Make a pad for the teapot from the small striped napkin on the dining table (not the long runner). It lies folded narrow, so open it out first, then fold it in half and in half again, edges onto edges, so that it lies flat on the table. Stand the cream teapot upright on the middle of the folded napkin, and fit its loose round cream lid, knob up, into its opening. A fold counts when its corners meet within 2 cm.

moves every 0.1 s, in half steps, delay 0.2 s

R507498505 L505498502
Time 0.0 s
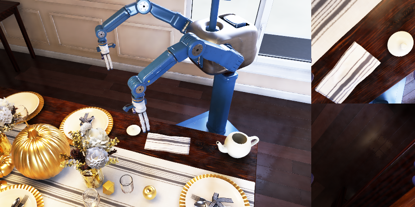C543 R409758637500600499548499412126t500425646i512574647m488574647e483663658 L476750490500600500454500589126t500575645i512426647m488426647e546658527

hold
Re478540471 Le472548485
Re477536468 Le472542485
Re475532467 L505500502e470538484
Re473530466 Le468536484
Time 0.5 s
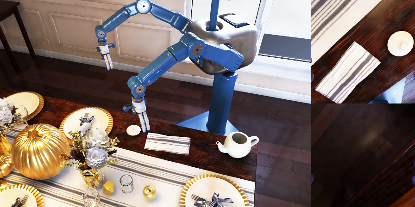C543 R408758637500600499548499412126t500425646i512574647m488574647e483663659 L475750490500600500454500589126t500575645i512426647m488426647e546657527

Re473528466 Le468532484
R506500507e473528466 Le468532484
Re473526466 Le468530484
Re474526465 Le468530484
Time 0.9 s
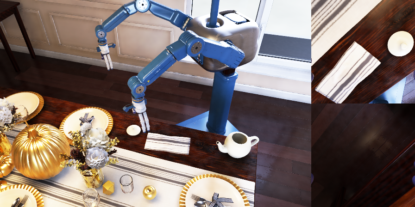C543 R408758637500600499548499412126t500425646i512574647m488574647e481659658 L475750490500600500454500589126t500575645i512426647m488426647e544654526

Re474526465 Le468530484
Re474528465 Le470532484
Re476528465 Le470534484
Re478530466 Le472534485
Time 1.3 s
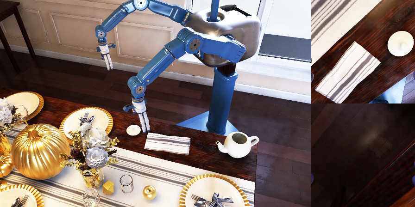C543 R408758637500600499547499412126t500425646i512574647m488574647e479655656 L475750490500600500454500589126t500575645i512426647m488426647e542649525

R506498507502502501500e480534467 Le473536486
R506496507e481536468 Le475538487
Re483538469 Le477542488
Re484540471 L505496502e479544488
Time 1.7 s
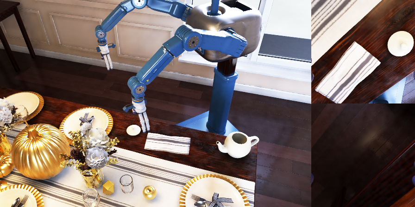C543 R408758638500600499547499412126t500425646i512574647m488574647e477652655 L475750490500600500454500589126t500575645i512426647m488426647e540645524

R507494505 Le483546490
L507496505
Re489546475 Le482550492
hold
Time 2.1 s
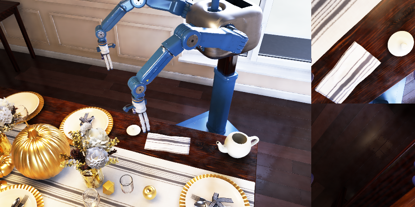C543 R408758637500600499547499412126t500425646i512574647m488574647e477651654 L476750490500600500454500589126t500575645i512426647m488426647e539644523

hold
hold
hold
L500512515t500488500i500512500m500512500
L493530530499500502500
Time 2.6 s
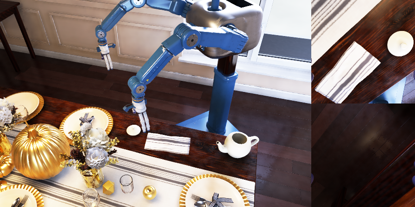C543 R408758637500600499547499412126t500425646i512574647m488574647e476650654 L475750490500600500454500589126t500575645i512426647m488426647e539643523

L486546546t500489500i500511500m500511500
L480554555501500503500t500493499i500510499m500510499
L479558557500500504500t500494500i500511500m500511500
L480560559t500494500i500511500m500511500
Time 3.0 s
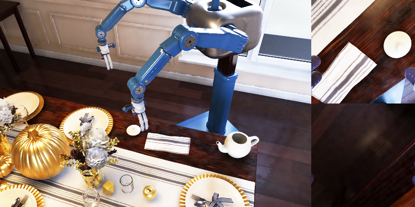C543 R408758637500600499547499412126t500425646i512574647m488574647e476650654 L472757497499600500454500589107t500563646i512439647m488439647e535650528

L482560560t500493500i500512500m500512500
L485558559500502504500t500493500i500512500m500512500
L486556557t500492500i500512500m500512500
L491550551501500503500t500492500i500512500m500512500
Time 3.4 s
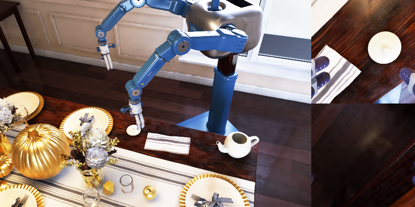C543 R408758637500600499547499412126t500425646i512574647m488574647e476650654 L466773510497600499454499589083t500554646i512454647m488454647e530660534

L498536539t500491500i500512500m500512500
L506522527t500491500i500512500m500512500
L512510516t500491500i500511500m500511500
L517506510t500489500i500505500m500505500
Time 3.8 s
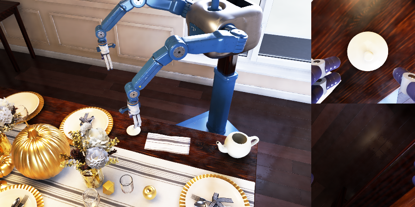C543 R408758637500600499547499412126t500425646i512574647m488574647e476650654 L462780517496600499454499589063t500545646i512466647m488466647e528668537

Lt500488500i500505500m500505500
Lt500488500
Lt500497499i500504499m500504499
Lt500490497i500509498m500509498
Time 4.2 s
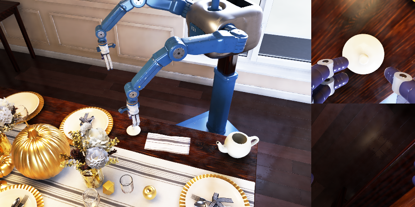C543 R408758637500600499547499412126t500425646i512574647m488574647e476650654 L461781517495600499454498589042t500533646i512474647m488474647e528668537

L525502509t500496499i500502499m500502499
Lt500490498i500505499m500505499
Lt500501501i500495501m500495501
Li500496501m500496501
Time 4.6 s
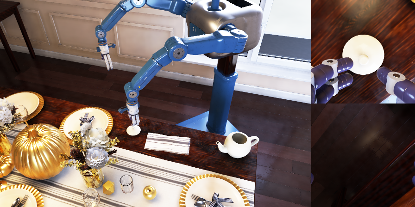C543 R408758637500600499547499412126t500425646i512574647m488574647e476650654 L461780517495600499454498589028t500525644i512480645m488480645e528668537

L524506510
hold
L526518511
L529542513498500495500
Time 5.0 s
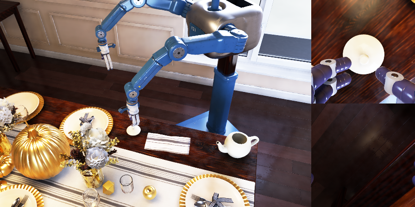C543 R408758637500600499547499412126t500425646i512574647m488574647e476650654 L462780517495600499454498589032t500525645i512476646m488476646e528668537

L531558514496500494500
L530560516497500492500
L529550513
L534538513
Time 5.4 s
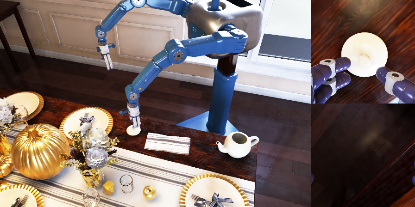C543 R408758637500600499547499412126t500425646i512574647m488574647e476650654 L462790518497600497454502589033t500526645i512476646m488476646e528677538

L536524512
hold
hold
hold
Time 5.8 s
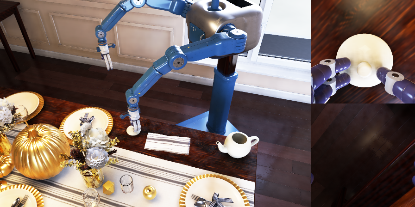C543 R408758637500600499547499412126t500425646i512574647m488574647e476650654 L462794518496600496454502589033t500526645i512476646m488476646e528682538

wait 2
Lt500495500i500505500m500505500
Lt500489500i500512500m500512500
hold
Lt500498499i500502499m500502499
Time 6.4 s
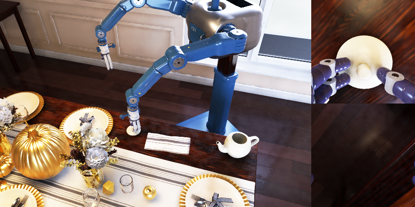C543 R408758637500600499547499412126t500425646i512574647m488574647e476650654 L462794518496600496454502589029t500524645i512478646m488478646e528682538

Lt500490496i500508497m500508497
Lt500481491i500515493m500513494
Lt500476488i500520492m500518492
Lt500479489i500520491m500513494
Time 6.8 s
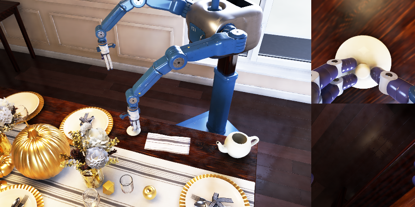C543 R408758637500600499547499412126t500425646i512574647m488574647e476650654 L462794518496600496454502589012t500515644i512485646m488487645e528682538

Lt500482492i500521492m500507498
Lt500487495i500517494m500502501
Lm500502500
hold
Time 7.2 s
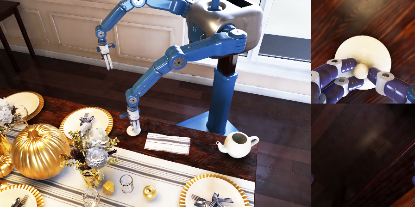C543 R408758637500600499547499412126t500425646i512574647m488574647e476650654 L462794518496600496454502589007t500513643i512484646m488494643e528681538

Lt500488494
Li500516493m500501499
L539512515t500489495i500516494
Li500515494
Lm500501500
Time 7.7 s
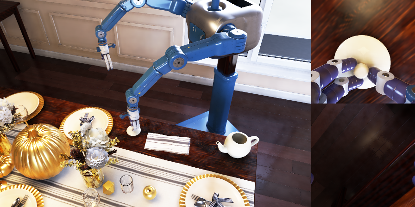C543 R408758637500600499547499412126t500425646i512574647m488574647e476650654 L462794518496600496454502589007t500513644i512484646m488493644e528682538

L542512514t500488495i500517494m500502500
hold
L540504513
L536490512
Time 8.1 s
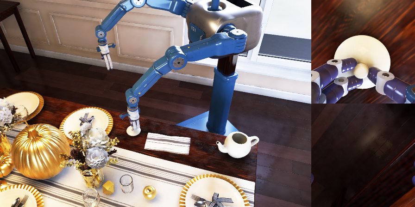C543 R408758637500600499547499412126t500425646i512574647m488574647e476650654 L462794518496600496454502589008t500513644i512484646m488493644e528682538

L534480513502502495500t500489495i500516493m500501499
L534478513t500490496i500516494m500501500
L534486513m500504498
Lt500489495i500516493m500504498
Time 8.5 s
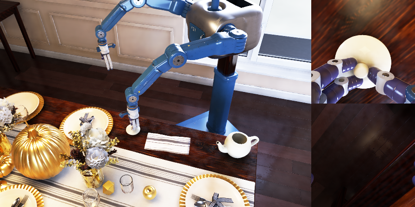C543 R408758637500600499547499412126t500425646i512574647m488574647e476650654 L461789518495600496454502589007t500513644i512484647m488493644e528676538

Lt500487495i500517493m500505498
Lt500487494i500518492
hold
L536506503502498496500t500488495i500518493
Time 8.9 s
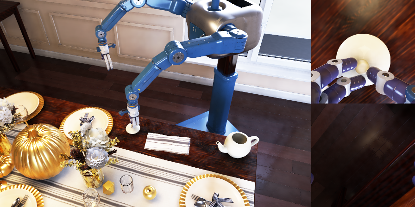C543 R408758637500600499547499412126t500425646i512574647m488574647e476650654 L462787518496600496454502589005t500513644i512484647m488498642e528675538

L545504487502496496500t500489496i500516494m500499501
L553502464502494496500t500490496
L561500446502494496500t500491496i500515494m500498501
L567500431501492498500t500492497m500498501
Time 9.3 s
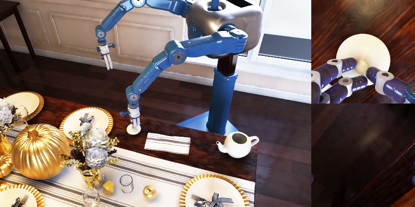C543 R408758637500600499547499412126t500425646i512574647m488574647e476650654 L465787513496600496452501588005t500512644i512484647m488498642e528672535

L569500428501490498500t500493497i500514495m500497501
L571498424501490498500t500494498i500513495
L567496422501490498500m500498501
L564496423501490498500i500514495
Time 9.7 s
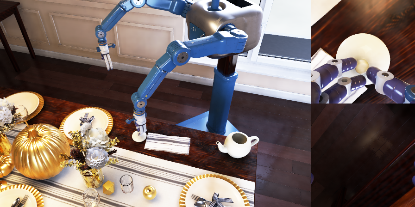C543 R408758637500600499547499412126t500425646i512574647m488574647e476650654 L477787496496600496446501584006t500513645i512484647m488496643e533667524

L565498422500490500500m500499500
L565498422498490499500m500499500
L564494419498490499500t500494497i500512495
L563494421499490497500
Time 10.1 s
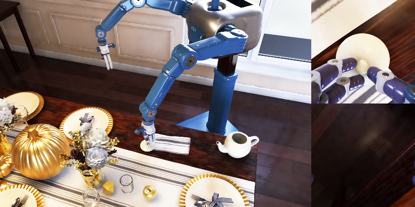C543 R408758637500600499547499412126t500425646i512574647m488574647e476650654 L488787481496600497440500580007t500514645i512484647m488495644e540666512

L564494419501488498500i500513495
L565496422500490500500t500491497i500513495m500501500
L564496423498490499500t500489496i500515494m500502499
L560498428499490497500m500503499
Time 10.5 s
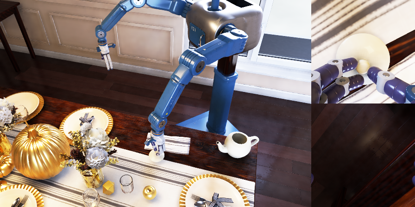C543 R408758637500600499547499412126t500425646i512574647m488574647e476650654 L502787461497600498434500575008t500514645i512485647m488494644e549667501

L555504439499488497500t500489496i500516494
L545510458499488497500t500490496i500515494m500501500
L534516478499490497500
L523520493t500492497i500514495m500499501
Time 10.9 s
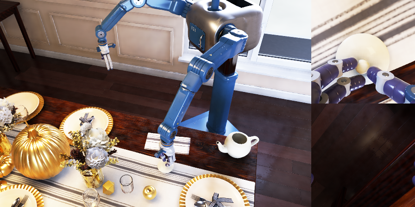C543 R408758637500600499547499412126t500425646i512574647m488574647e476650654 L511788449498600498429500570006t500513645i512485647m488497643e555673495

L518522504t500493497i500513495m500498500
L514516508500498500500m500498501
L515512511t500494498i500512496
Lt500492497i500513495
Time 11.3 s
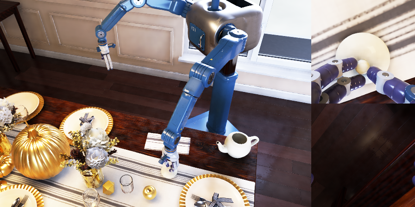C543 R408758638500600499547499412126t500425646i512574647m488574647e476650654 L513792446498600497427501568007t500514645i512485647m488496643e556677495

Lt500489496i500514495m500502499
Li500513495m500502499
hold
R506496507
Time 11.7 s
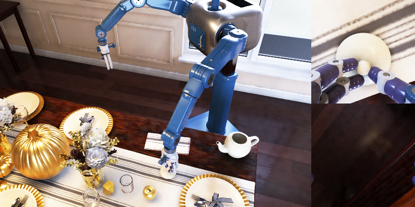C543 R408758638500600499547499412126t500425646i512574647m488574647e476650654 L512793445497600497426500568007t500514645i512486646m488496643e556678495

hold
L521508516t500495498i500507498
L522510519t500499500i500501500
Lt500502500i500498500m500498500
Lt500504500i500496500m500495500
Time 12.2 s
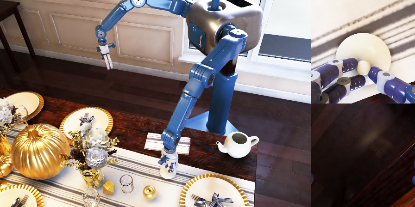C543 R408758638500600499547499412126t500425646i512574647m488574647e476650654 L513793445497600497426500568008t500515645i512485646m488496643e556678495

Lt500509500i500491500m500486502
Lt500510500i500490500m500485503
Lt500506500i500495500m500487502
L517498512t500501500i500499500m500492502
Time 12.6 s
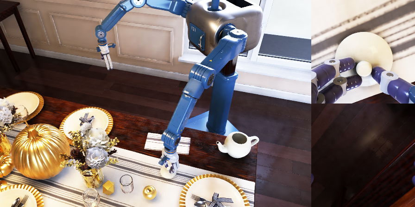C543 R408758637500600499547499412126t500425646i512574647m488574647e476650654 L513794446498600498426500568024t500523646i512478646m488486645e556678495

Lt500499500
Lm500497501
hold
hold
hold
